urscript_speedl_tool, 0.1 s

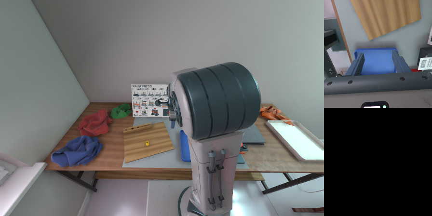R 63 504 433, 0 100 0, 1 0 100, 62. Base. Head 0 42. Camera 1553, 0 67 74, 100 0 0

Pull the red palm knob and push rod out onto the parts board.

speedl(in_tool([-0.206, -0.048, 0.000, 0.00, 0.00, 0.00]), a=5)
rq_move(112)
set_base([0.000, 0.000, 0.00])
set_head([0.00, 0.00])
